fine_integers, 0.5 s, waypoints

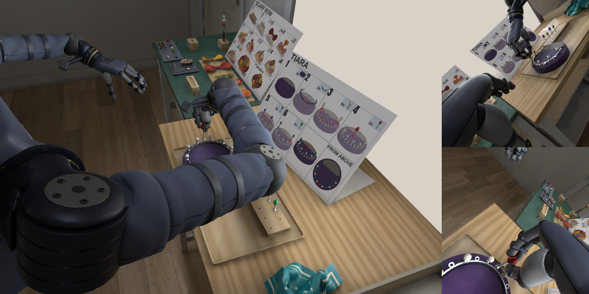R 610 79 109, 6 5 -100, 38 92 7, 9, tips 15 35 124, 24 58 125, 6 59 125, -11 43 56, -22 42 51. L 547 365 145, 15 -31 -94, -41 84 -35, 96, tips 15 12 123, 21 -106 124, 4 -106 125, -13 -107 122, -28 -104 102. Base. Camera 7 -477 738, 59 47 -66, 63 -78 1
60977,7921,10898,5979,30367,946,894,1454,3477,12351,2352,5827,12501,567,5916,12472,-1058,4256,5593,-2156,4177,5086,54695,36549,14519,-6728,29445,-5267,9600,1502,1200,12308,2111,-10566,12424,397,-10620,12530,-1256,-10689,12155,-2816,-10437,10222,0,0,0

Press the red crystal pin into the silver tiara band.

61013,7864,11413,5979,30371,932,1518,1436,3205,12378,2353,6124,12534,570,6280,12498,-1078,4277,5571,-2104,4135,5123,54713,36549,14512,-6728,29447,-5264,9600,1500,1195,12310,2112,-10563,12425,397,-10616,12531,-1257,-10692,12153,-2817,-10435,10224,1,-3,2
